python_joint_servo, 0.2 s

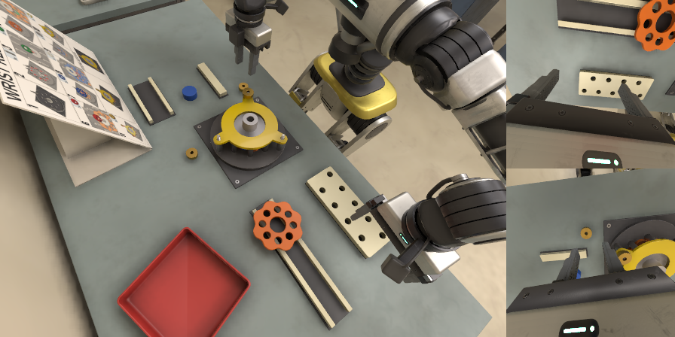R joints 107 35 -102 134 -81 79 82, 284 -95 108, 0 0 -100, -25 97 0, 43. L joints -34 70 51 125 -95 112 -160, 269 434 116, 0 0 -100, 0 -100 0, 110. Torso joints 364. Base. Camera 547 384 566, -27 -37 -89, -89 45 8
right.servo_j([1.871, 0.617, -1.784, 2.337, -1.420, 1.376, 1.426])
right.gripper.move(0.043)
left.servo_j([-0.590, 1.217, 0.895, 2.180, -1.665, 1.959, -2.794])
left.gripper.move(0.110)
torso.move(0.364)
base.move(0.000, 0.000, 0.000)

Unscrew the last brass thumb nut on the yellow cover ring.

right.servo_j([1.904, 0.541, -1.789, 2.275, -1.381, 1.356, 1.840])
left.servo_j([-0.591, 1.216, 0.894, 2.180, -1.667, 1.957, -2.795])
